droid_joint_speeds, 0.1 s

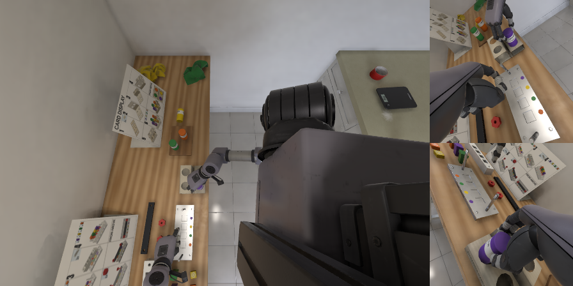R joints -27 5 95 -141 43 120, 264 -122 963, -1 0 -100, 76 65 -1, 35, tips 15 23 124, 23 73 125, 5 73 124, -12 43 56, -28 40 51. L joints -11 9 102 -147 83 105, 312 152 1036, -6 20 -98, -25 94 21, 0, tips 33 -78 95, 26 -110 121, 5 -40 64, -11 -37 59, -27 -36 54. Torso joints 768. Base. Camera 167 -54 1854, 5 -34 -94, -99 -14 0

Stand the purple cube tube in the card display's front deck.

[0.05, -0.03, -0.19, 0.07, -0.10, -0.14, 0.80, 0.000, 0.000, 0.000, 0.000, 0.000, 0.000, 0.000, 0.000, 0.000, 0.000, 0.000, 0.000, 0.000, 0.000, 0.000, 0.00, 0.01, 0.00, 0.00, 0.00, 0.00, 1.00, 0.000, 0.000, 0.000, 0.000, 0.000, 0.000, 0.000, 0.000, 0.000, 0.000, 0.000, 0.000, 0.000, 0.000, 0.000, 0.000, 0.000, 0.000, 0.00]
